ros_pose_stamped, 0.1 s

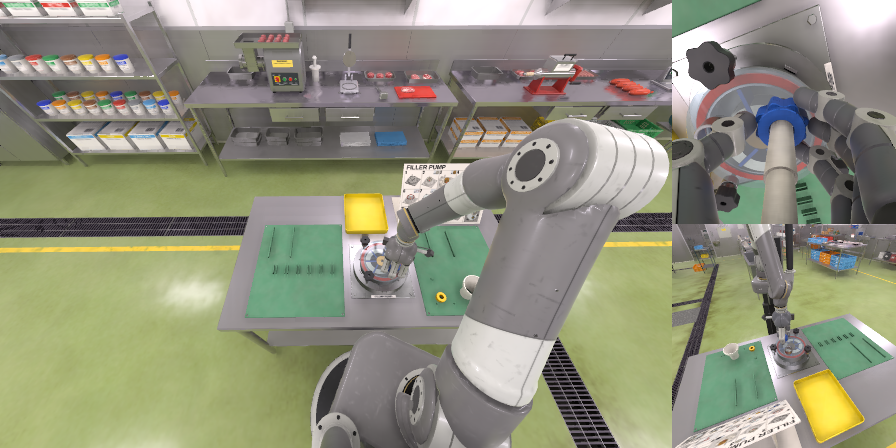R 461 148 127, 0 0 -100, -100 -6 0, 52, tips 0 -40 176, 30 17 178, 0 35 178, -30 18 178. Base. Camera 8 187 911, 55 25 -80, 41 -91 0
pose: {position: {x: 0.4606, y: 0.1484, z: 0.1270}, orientation: {x: 0.727, y: -0.686, z: 0.001, w: 0.002}}
gripper: {position: 0.0516}
thumb: {thumb_x: 0.0000, thumb_y: -0.0400, thumb_z: 0.1758}
index: {index_x: 0.0303, index_y: 0.0175, index_z: 0.1785}
middle: {middle_x: 0.0000, middle_y: 0.0349, middle_z: 0.1776}
ring: {ring_x: -0.0303, ring_y: 0.0177, ring_z: 0.1783}
base: {forward: 0.0000, left: 0.0000, turn_left: 0.000}

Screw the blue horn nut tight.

pose: {position: {x: 0.4616, y: 0.1489, z: 0.1269}, orientation: {x: 0.700, y: -0.714, z: 0.001, w: 0.002}}
gripper: {position: 0.0482}
thumb: {thumb_x: 0.0000, thumb_y: -0.0360, thumb_z: 0.1749}
index: {index_x: 0.0303, index_y: 0.0155, index_z: 0.1775}
middle: {middle_x: 0.0000, middle_y: 0.0339, middle_z: 0.1776}
ring: {ring_x: -0.0303, ring_y: 0.0167, ring_z: 0.1773}
